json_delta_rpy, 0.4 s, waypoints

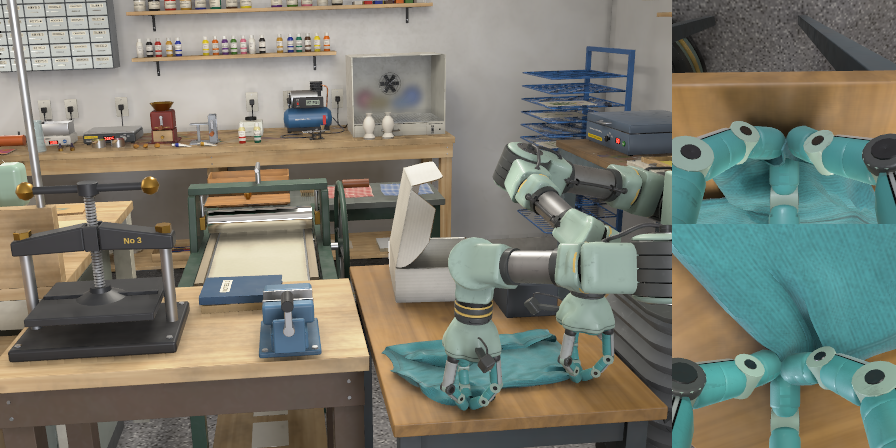R 361 126 11, 3 3 -100, -85 -53 -4, 0, tips 0 -11 143, 6 3 142, -5 4 141. L 576 193 11, 3 -2 -100, 87 50 1, 2, tips 0 11 143, 7 -4 142, -7 -4 142. Base. Camera 848 1256 622, -6 -96 -27, -100 7 -3

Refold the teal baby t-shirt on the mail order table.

{"right": {"position": {"x": 1.0, "y": -3.8, "z": 5.8}, "rotation": {"roll": 0.6, "pitch": 0.5, "yaw": 0.0}, "grip": 0.07, "thumb": {"thumb_x": 0.0, "thumb_y": 18.0, "thumb_z": -11.0}, "index": {"index_x": -20.1, "index_y": -11.8, "index_z": -15.3}, "middle": {"middle_x": 17.8, "middle_y": -11.3, "middle_z": -14.4}}, "left": {"position": {"x": 0.0, "y": -6.6, "z": 12.9}, "rotation": {"roll": 0.1, "pitch": 0.2, "yaw": -0.1}, "grip": 0.07, "thumb": {"thumb_x": 0.0, "thumb_y": -17.1, "thumb_z": -10.2}, "index": {"index_x": -21.1, "index_y": 11.9, "index_z": -16.4}, "middle": {"middle_x": 20.9, "middle_y": 11.9, "middle_z": -15.3}}, "base": {"forward": -0.1, "left": -0.1, "turn_left": 0.0}}
